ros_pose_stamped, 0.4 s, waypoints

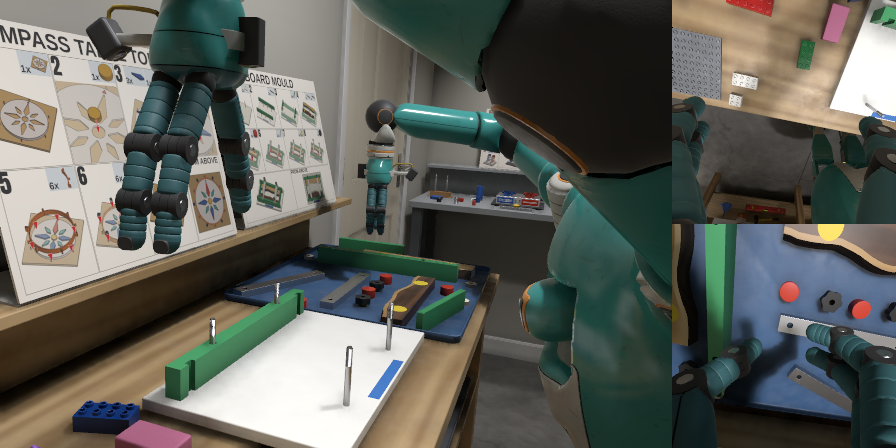R 443 -475 993, -1 0 -100, -8 100 0, 37, tips 0 -28 146, 12 27 146, -12 27 147. L 470 337 1149, 0 0 -100, 0 -100 0, 126, tips 0 75 145, 12 -74 147, -12 -74 147. Base. Camera 298 702 1218, 19 -96 -19, -98 -20 5
right_pose: {position: {x: 0.4427, y: -0.4751, z: 0.9927}, orientation: {x: 0.042, y: -0.999, z: 0.001, w: 0.004}}
right_gripper: {position: 0.0372}
right_thumb: {thumb_x: 0.0000, thumb_y: -0.0277, thumb_z: 0.1457}
right_index: {index_x: 0.0115, index_y: 0.0267, index_z: 0.1464}
right_middle: {middle_x: -0.0115, middle_y: 0.0266, middle_z: 0.1468}
left_pose: {position: {x: 0.4699, y: 0.3367, z: 1.1489}, orientation: {x: 1.000, y: 0.001, z: 0.000, w: 0.001}}
left_gripper: {position: 0.1261}
left_thumb: {thumb_x: 0.0000, thumb_y: 0.0751, thumb_z: 0.1454}
left_index: {index_x: 0.0115, index_y: -0.0741, index_z: 0.1465}
left_middle: {middle_x: -0.0115, middle_y: -0.0741, middle_z: 0.1465}
base: {forward: 0.0000, left: 0.0000, turn_left: 0.000}

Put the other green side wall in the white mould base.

right_pose: {position: {x: 0.4285, y: -0.5560, z: 0.9744}, orientation: {x: -0.067, y: -0.998, z: 0.003, w: 0.005}}
right_gripper: {position: 0.0373}
right_thumb: {thumb_x: 0.0000, thumb_y: -0.0280, thumb_z: 0.1457}
right_index: {index_x: 0.0115, index_y: 0.0259, index_z: 0.1464}
right_middle: {middle_x: -0.0115, middle_y: 0.0269, middle_z: 0.1462}
left_pose: {position: {x: 0.4702, y: 0.3367, z: 1.1489}, orientation: {x: 1.000, y: 0.001, z: 0.000, w: 0.000}}
base: {forward: 0.0002, left: 0.0003, turn_left: 0.000}
